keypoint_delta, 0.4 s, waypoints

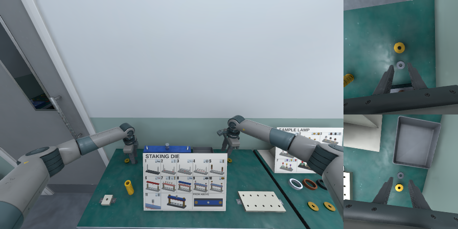R 357 656 526, 0 100 1, 0 -1 100, 47. L -259 709 521, 0 100 0, -1 0 100, 42. Base. Camera 1551, 0 55 84, 100 0 0

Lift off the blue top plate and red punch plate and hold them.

R483411499500500487498501509 L500467499 B500500500
